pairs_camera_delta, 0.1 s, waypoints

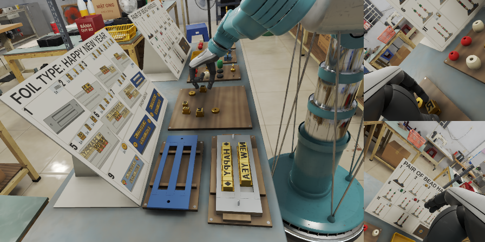R 85 -501 813, 13 82 56, -92 -12 38, 96, tips 15 -12 123, 21 106 124, 4 106 125. L 74 -125 792, 13 82 56, 95 7 -32, 16, tips 15 -25 125, 15 -69 126, 6 -43 74. Base. Camera 379, -13 -82 -56

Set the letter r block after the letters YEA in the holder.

L: position x=-2 y=+0 z=+5 rotation rx=-0.1 ry=-0.8 rz=-0.6 grip=-1 thumb thumb_x=+0 thumb_y=-1 thumb_z=+0 index index_x=+0 index_y=+2 index_z=+0 middle middle_x=+0 middle_y=+0 middle_z=+0 | base forward=+0 left=+0 turn_left=+0.0
